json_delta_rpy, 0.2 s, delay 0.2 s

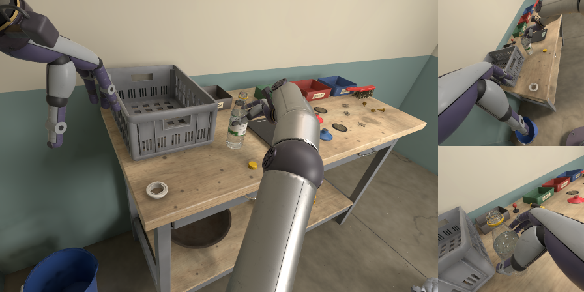R 738 -432 125, 44 65 -62, 84 -55 2, 88, tips 16 -1 137, 27 103 138, 6 104 138, -17 104 134. L 389 -47 313, 0 0 -100, -90 43 0, 106, tips 17 12 136, 28 -115 137, 5 -116 138, -18 -116 134. Camera 11 -175 535, 79 -21 -58, -17 -98 11

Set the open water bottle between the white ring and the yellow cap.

{"right": {"grip": 0.73, "thumb": {"thumb_x": 0.0, "thumb_y": 4.0, "thumb_z": 0.0}, "index": {"index_x": -0.2, "index_y": -3.7, "index_z": 0.0}, "middle": {"middle_x": 0.0, "middle_y": -4.0, "middle_z": 0.0}, "ring": {"ring_x": 0.5, "ring_y": -5.5, "ring_z": 0.0}}}
